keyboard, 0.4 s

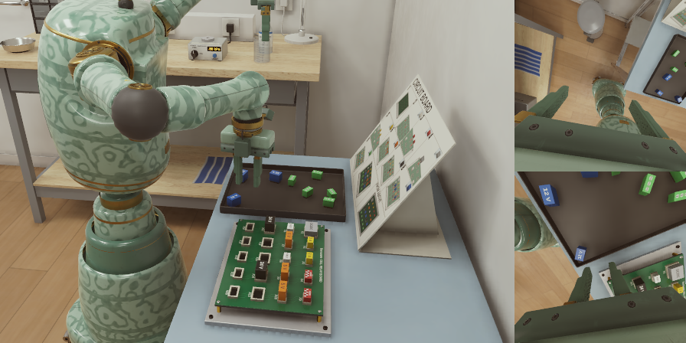R -19 559 988, 0 100 -2, 95 -1 -31, 32. L 27 336 1475, 0 100 0, -4 0 -100, 110. Base. Camera 654, 0 48 88, 100 0 0

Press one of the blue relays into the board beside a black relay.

R> a10 f14 w93 e4
